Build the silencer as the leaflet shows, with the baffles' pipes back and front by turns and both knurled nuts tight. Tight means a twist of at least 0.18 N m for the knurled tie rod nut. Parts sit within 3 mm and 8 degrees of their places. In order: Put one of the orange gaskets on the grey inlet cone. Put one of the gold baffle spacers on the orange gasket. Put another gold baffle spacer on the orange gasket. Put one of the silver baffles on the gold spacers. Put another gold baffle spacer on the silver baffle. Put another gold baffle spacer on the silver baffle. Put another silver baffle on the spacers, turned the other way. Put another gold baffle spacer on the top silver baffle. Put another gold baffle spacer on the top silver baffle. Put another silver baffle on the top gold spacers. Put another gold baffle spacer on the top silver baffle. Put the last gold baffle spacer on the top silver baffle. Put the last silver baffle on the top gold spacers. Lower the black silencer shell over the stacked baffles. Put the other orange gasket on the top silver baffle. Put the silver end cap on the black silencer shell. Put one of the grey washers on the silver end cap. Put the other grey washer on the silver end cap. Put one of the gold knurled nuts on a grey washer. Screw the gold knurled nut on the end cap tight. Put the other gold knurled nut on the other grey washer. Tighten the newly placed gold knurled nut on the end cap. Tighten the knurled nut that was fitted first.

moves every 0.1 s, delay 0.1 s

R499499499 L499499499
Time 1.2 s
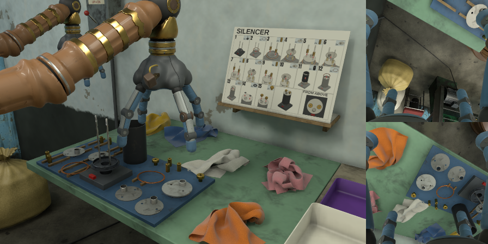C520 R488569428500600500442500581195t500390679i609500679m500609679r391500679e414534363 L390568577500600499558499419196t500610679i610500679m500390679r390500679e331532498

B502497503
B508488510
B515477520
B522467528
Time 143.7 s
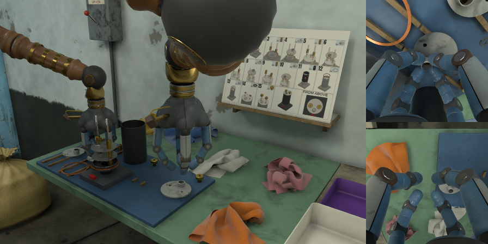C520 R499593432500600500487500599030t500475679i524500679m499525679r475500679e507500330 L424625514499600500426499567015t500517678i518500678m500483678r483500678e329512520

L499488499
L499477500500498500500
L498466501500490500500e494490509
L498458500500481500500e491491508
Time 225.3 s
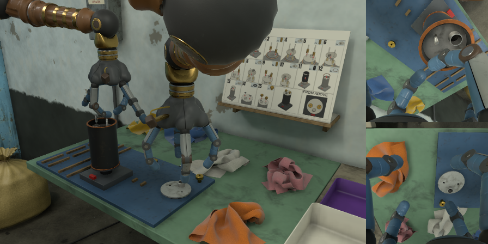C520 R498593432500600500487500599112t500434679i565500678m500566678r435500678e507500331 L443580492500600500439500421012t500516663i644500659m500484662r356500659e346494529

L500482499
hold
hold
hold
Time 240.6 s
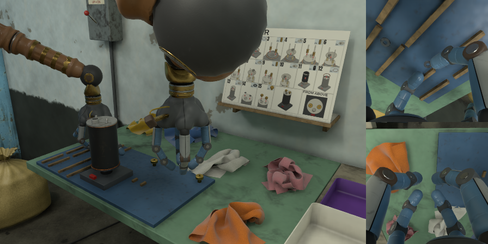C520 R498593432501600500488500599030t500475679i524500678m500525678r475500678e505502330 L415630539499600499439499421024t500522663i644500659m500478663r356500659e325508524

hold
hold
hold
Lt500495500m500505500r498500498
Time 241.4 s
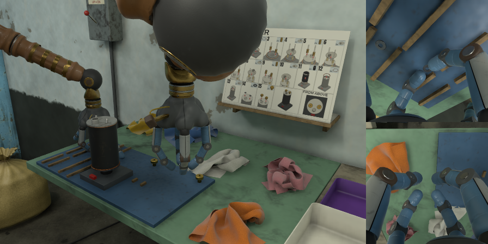C520 R498593432501600500488500599030t500475679i524500678m500525678r475500678e505502330 L414632539499600500439499421013t500516662i644500659m500483662r357500660e325509523

Lt500495500m500504500
Lt500500499m500501500
L499498500t500498498i500500499m500504497r498500498
L499495500t500496496i496500503m500507494r502500502
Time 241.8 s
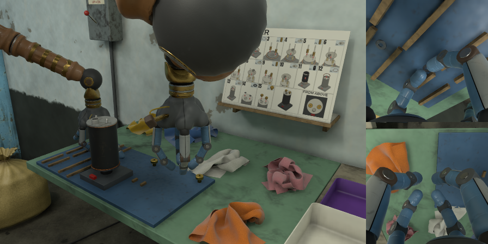C520 R498593432501600500488500599030t500475679i524500678m500525678r475500678e505502330 L414632539499600500439499421009t500513663i644500659m500485663r357500660e325509523

L499492499i493500506m500508493r507500505
L499490499t500495496i493500506m500508494r509500507
L499486500i494500504r508500506
L499480500500501500500t500494496i495500504r504500503
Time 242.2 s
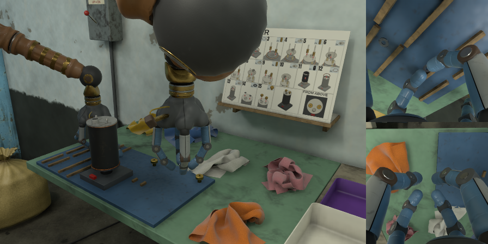C520 R498593432501600500488500599030t500475679i524500678m500525678r475500678e505502330 L414629539500600500439499421009t500514663i635500667m500485663r368500669e324508524

L498469500500502500500i495500503e494485511
L498457499499503500500i494500504e491478515
L499449498499504500500e491475516
L501447495500504500500i496500503r501500500e493476515
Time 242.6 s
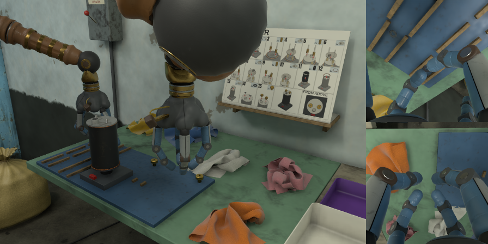C520 R498593432501600500488500599030t500475679i524500678m500525678r475500678e505502329 L414613539500600500436500423009t500514663i628500672m500485663r370500671e319501528

L503447491500504501500e496477513
L505449485499504501500i500500499e500478512
L506453479499504500500i503500498m500508495r505500503e503479510
L507457473499505500500t500494495r507500504
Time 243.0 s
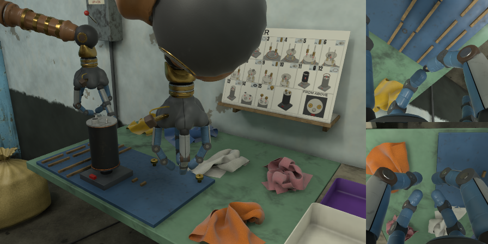C520 R498593432501600500488500599030t500475679i524500678m500525678r475500678e505502329 L416591534500600500432500427009t500514663i624500674m500485663r372500671e316491534

L510462467499505501500
L511470460499504501500
L513477456499504500500r503500501e522496502
L515484453500504500500e526498501
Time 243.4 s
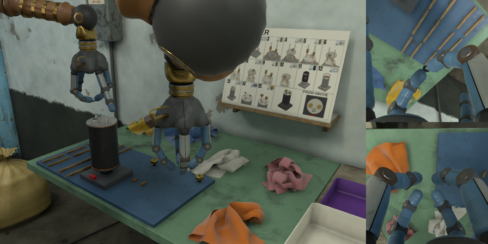C520 R498593432501600500488500599030t500475679i524500678m500525678r475500678e505502330 L421576519500600500427500432009t500513663i626500673m500485663r378500675e318485537

L515489451500504501500r503500501e529503498
L514491451499504501500r504500501e530506495
L513495453499504500500e529507494
L512502457500504500500e527509493
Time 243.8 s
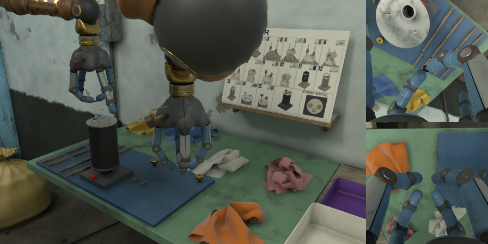C520 R498593432501600500488500599030t500475679i524500678m500525678r475500678e505502330 L427572501499600500423499436009t500513663i626500673m500485663r382500676e330486536

L508510468500503500500e522511492
L503517485499502500500e510510493
L499516497e502508496
L498508500
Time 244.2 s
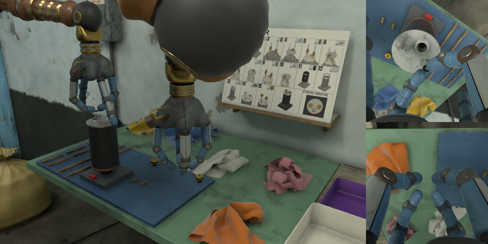C520 R499593432501600500488500599030t500475679i524500678m500525678r475500678e505502330 L431577487499600499420499439009t500513663i626500673m500485663r384500677e339490533

L498502500500500499500
hold
hold
hold
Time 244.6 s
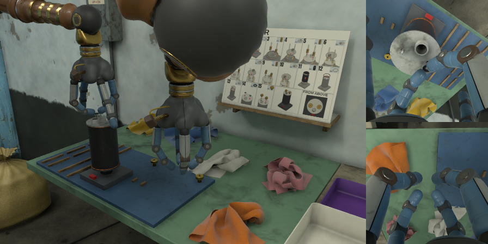C520 R498593432501600500488500599030t500475679i524500678m500525678r475500678e505503330 L431578487499600499420499439009t500513663i626500673m500485663r384500677e338491533

hold
L497499500
hold
hold
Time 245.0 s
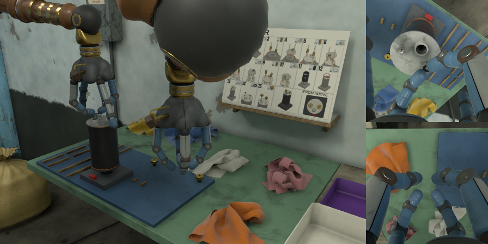C520 R498593432501600500488500599030t500475679i524500678m500525678r475500678e505503330 L431578487499600499420499439009t500513663i626500673m500485663r384500677e338491533

hold
L498501500
L498502500
L498503500
L498504501
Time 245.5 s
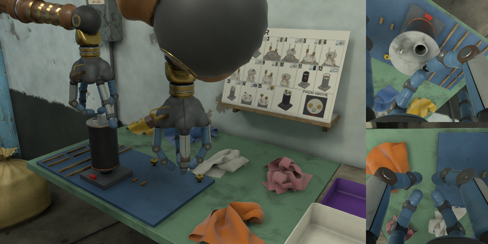C520 R498593432501600500488500599030t500475679i524500678m500525678r475500678e505503330 L431578487499600499420499439009t500513663i626500673m500485663r384500677e338491533

L498505501
L499504500
hold
hold
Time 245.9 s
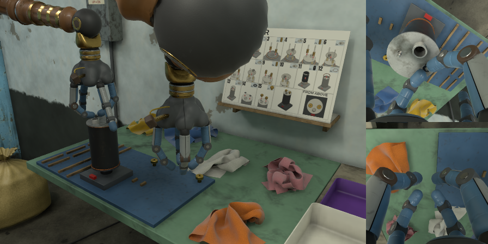C520 R498593432501600500488500599030t500475679i524500678m500525678r475500678e505503330 L431580488499600499420499439009t500513663i626500673m500485663r384500677e338492532

L498499500
Lt500495496m500509493r500500501
hold
hold
L499502500
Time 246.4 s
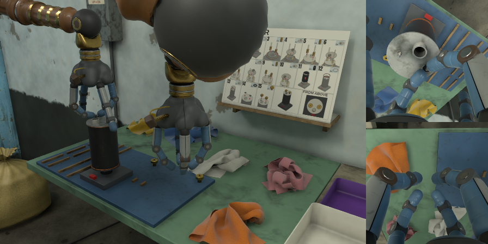C520 R498593432501600500488500599030t500475679i524500678m500525678r475500678e505503330 L431581487499600499420499439009t500513663i626500673m500485663r384500677e338492532

L499505500
hold
hold
hold
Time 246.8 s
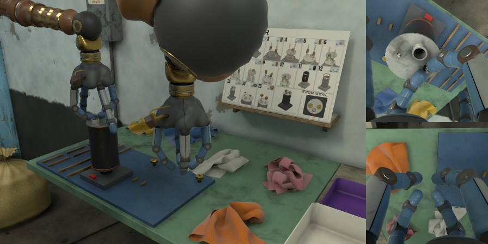C520 R498593432501600500488500599030t500475679i524500678m500525678r475500678e505503330 L431582488499600499420499439009t500513663i626500673m500485663r384500677e338493532

Lt500497498i501500499m500505497
Lt500499500i501500500m500501500
Lt500501500i501500500m500499500
Lt500502500m500498500
Lt500503500m500497500
Lt500508500i508500495m500493500r488500493
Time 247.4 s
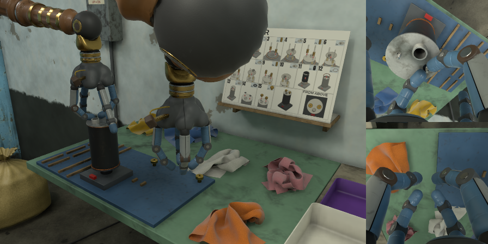C520 R498593432501600500488500599030t500475679i524500678m500525678r475500678e505503330 L431582488499600499420499439010t500514663i627500673m500484663r384500677e338493532

Li508500495m500495500r483500491
Li513500490r481500489
Li508500494r484500489
Li509500493r489500491
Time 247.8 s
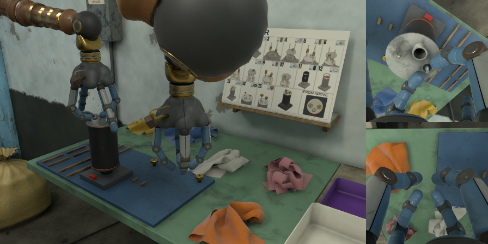C520 R498593432501600500488500599030t500475679i524500678m500525678r475500678e505503330 L431582488499600499420499439024t500522663i633500668m500479663r368500669e338493532

L499493502i509500493r490500492
L498480506500499500500
L499482518500497500500r496500497e496487507
L500500534500495500500i503500497
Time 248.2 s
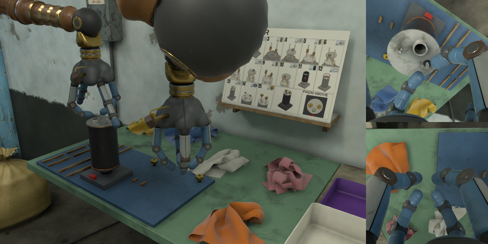C520 R498593432501600500488500599030t500475679i524500678m500525678r475500678e505503330 L431578489500600499421499439024t500522663i643500660m500479663r355500659e337491533

L501516545500494500500i503500497
L500522549500494500500
L500524548501493500500i504500496e496503499
L500526545501493500500e500504498
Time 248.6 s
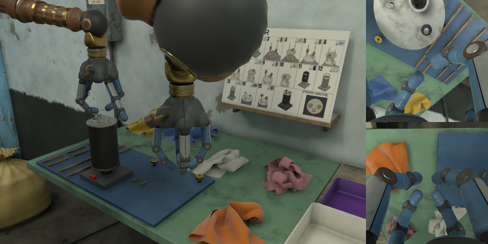C520 R498593432501600500488500599030t500475679i524500678m500525678r475500678e505503330 L432583507499600499426499433024t500522663i643500660m500479663r354500658e333491534

L500531540501493500500e503509495
L501537534501492500500i503500497e506515491
L500543526501492500500e509519488
L499548518502493499500e511521486
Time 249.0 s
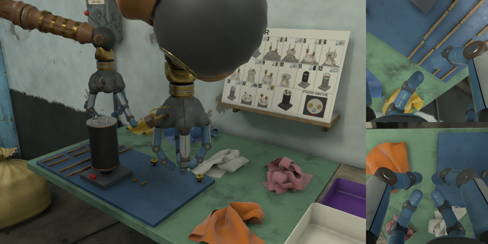C520 R498593432501600500488500599030t500475679i524500678m500525678r475500678e505502329 L432594523498600499433498426024t500522663i643500660m500478663r354500658e333494532

L499547510502494499500e511521485
L499540503501496499500i503500497e512519486
L499527500
L499511499
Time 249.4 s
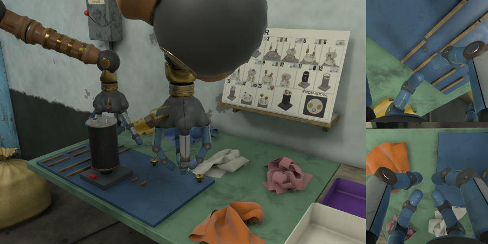C520 R498593432501600500488500599030t500475679i524500678m500525678r475500678e505502329 L432616530498600499441498419024t500522663i642500661m500478663r354500658e338503526

Li503500497
hold
Li503500497
L499507500i503500497
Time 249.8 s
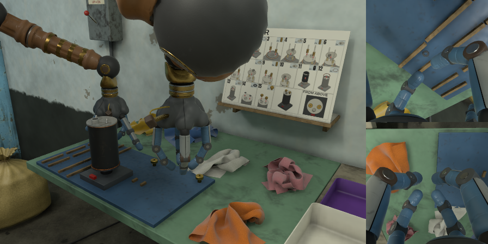C520 R498593432501600500488500599030t500475679i524500678m500525678r475500678e505502329 L432619530498600500441499419024t500522663i640500663m500478663r354500658e338504525

L500522500i503500497
L500529499i503500497
L500527499
L500518500
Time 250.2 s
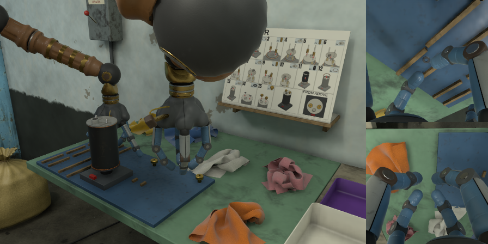C520 R498593432501600500488500599030t500475679i524500678m500525678r475500678e505502329 L433627530498600500441499419024t500522663i638500665m500478663r354500658e341508522

L499508499
Li506500495
Li507500494r498500498
Li508500493
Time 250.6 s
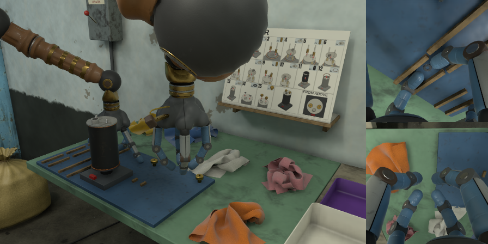C520 R498593432501600500488500599030t500475679i524500678m500525678r475500678e505502330 L433632530499600500441499419024t500522663i638500664m500478663r354500658e342510519

Lt500495500i507500494m500505500r501500500
Lr501500501
Lt500495500m500505500
Lt500495500m500505500
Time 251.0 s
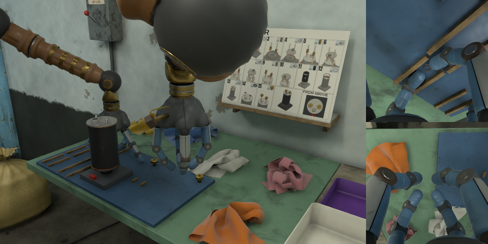C520 R498593432501600500488500599030t500475679i524500678m500525678r475500678e505502330 L433632530499600500441499419017t500518663i645500659m500482663r354500657e343510519

Lt500495500m500505500
Lt500495500m500505500
Lt500499500m500501500
Lt500498497i499500501m500504496r501500501
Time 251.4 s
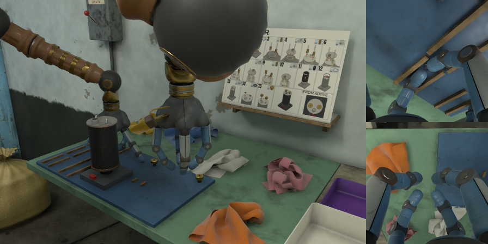C520 R498593432501600500488500599030t500475679i524500678m500525678r475500678e505502329 L433632530498600500441499419009t500514664i646500657m500486664r354500657e343510519

Lt500496496i495500504m500507494r504500504
L499498500t500494495i491500508m500509493r508500507e505497502
L499494500r509500507
L499491500i492500506r509500507
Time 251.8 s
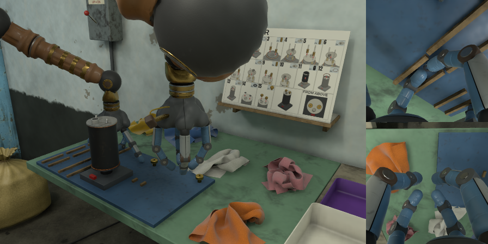C520 R498593432501600500488500599030t500475679i524500678m500525678r475500678e505502330 L433632530498600500441499419009t500514663i642500661m500486663r356500659e343510520

L498491499500500500500i492500506r508500506
L499487499500499500500i492500506r508500506
L499481500i492500505r508500505
L499471499500498500500i495500503r508500505
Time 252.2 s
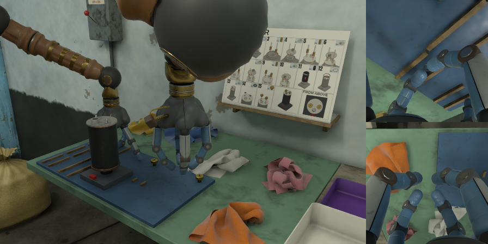C520 R498593432501600500488500599030t500475679i524500678m500525678r475500678e505503329 L433628530498600500442499419009t500514663i633500669m500486663r367500668e341508522

L500460498500497500500e493484513
L500453496499497500500i496500502r507500504e492480515
L499451494499497500500e492480514
L499451490499496500500i495500503e493482512
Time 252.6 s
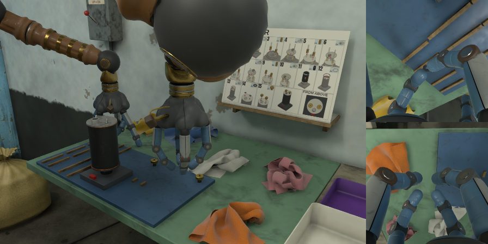C520 R498593432501600500488500599030t500475679i524500678m500525678r475500678e505503329 L434612529499600501445500417009t500514663i627500672m500486663r375500673e337502527

L501451485499495500500i495500502r503500501e496484510
L502455479500495500500e500487507
L503460471499496500500r503500501e504490505
L504467464499496501500i496500502r504500501
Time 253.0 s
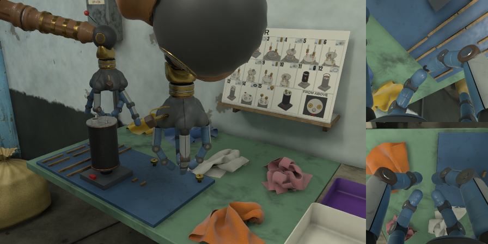C520 R498593432501600500488500599030t500475679i524500678m500525678r475500678e505502329 L434591523500600501451500413009t500514663i620500675m500486663r380500675e333495532

L505475457499496501500
L507482451499497500500
L507488450499497500500e519506493
L506490450500496500500e522506492
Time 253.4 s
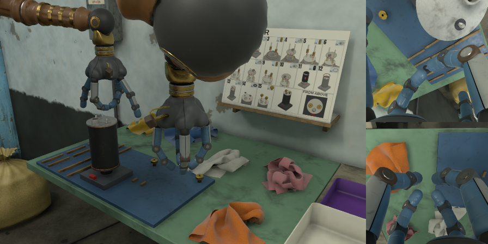C520 R498593432501600500488500599030t500475679i524500678m500525678r475500678e505502329 L437580508500600500455500411009t500514663i617500677m500486663r384500677e336494531

L506490450500496500500e523507491
L505495456
L503503468499499500500
L500506481499499500500
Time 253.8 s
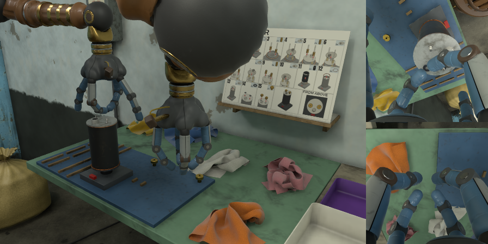C520 R498593432501600500488500599030t500475679i524500678m500525678r475500678e505502330 L441576485500600500460500408009t500514663i616500677m500486663r385500677e345498528

hold
L498500499
hold
hold
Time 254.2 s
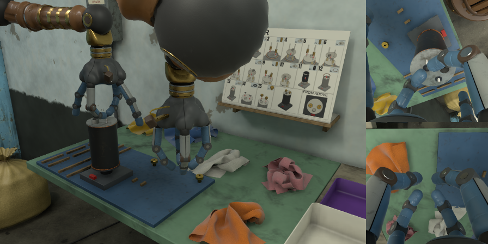C520 R498593432501600500488500599030t500475679i524500678m500525678r475500678e505502330 L441578480500600499461499408009t500514663i616500677m500486663r385500677e347500526

L500501500
L501503500
L500504500
L499504500
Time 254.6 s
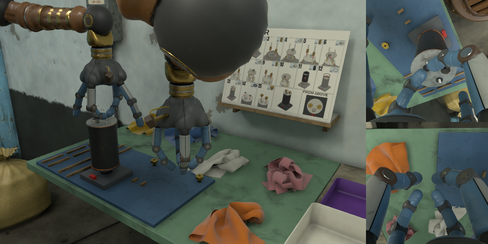C520 R498593432501600500488500599030t500475679i524500678m500525678r475500678e505502330 L441578480500600499461499408009t500514663i616500677m500486663r385500677e347500525

L498504500
L498504500
hold
hold
